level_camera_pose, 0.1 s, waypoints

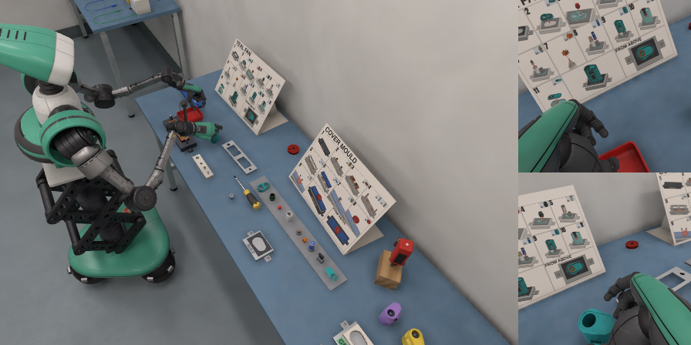R -204 1145 1203, 11 70 71, 99 0 -15, 44, tips 15 6 124, 15 87 125, 6 43 74, -10 40 66, -21 39 60. L -288 1181 1391, 15 96 -25, -86 0 -52, 17, tips 15 -24 124, 15 -70 125, 6 -43 75, -10 -40 66, -22 -39 60. Base. Camera 1237, 1 77 63, 100 -1 0
R449786551511570571599500485044t500500500i500500500m500500500r500500500l500500500 L428795598515596475414500448017t500500500i500500500m500500500r500500500l500500500 B500500500

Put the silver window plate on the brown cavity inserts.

R450790554510570571599499486036t500506500i499494500m500500499l501500499 L429801597515595474414500449010t500494500i500505500m500499500r501500500
